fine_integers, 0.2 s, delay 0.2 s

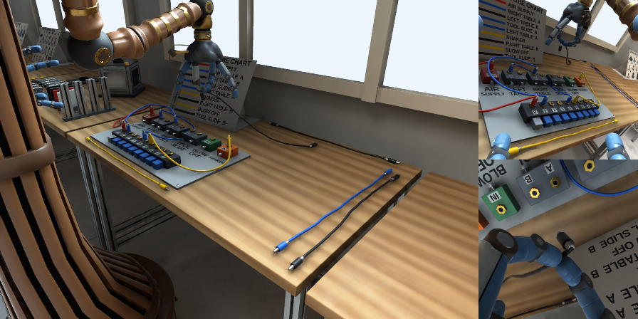R 542 -45 186, 0 0 -100, 93 36 0, 0, tips 0 -9 166, 121 0 175, 1 10 166, -121 0 174. L 123 298 244, 84 -55 2, -19 -26 95, 195, tips 0 110 179, 110 0 179, 0 -109 179, -109 0 179. Camera -220 -1006 505, 63 64 -44, 72 -70 0
54161,-4524,18636,17759,25883,-22,0,0,-858,16608,12086,5,17461,51,953,16628,-12092,9,17410,12287,29829,24371,15615,5389,10291,19540,0,10976,17861,11008,0,17862,0,-10941,17936,-10927,-1,17931

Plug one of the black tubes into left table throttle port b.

53162,866,18053,17928,25756,-22,0,0,-106,16003,12126,5,17404,24,-24,15918,-12096,8,17406,12287,29768,24396,15622,5380,10290,19540,0,11028,17867,11018,0,17854,-1,-10982,17921,-10993,-1,17949
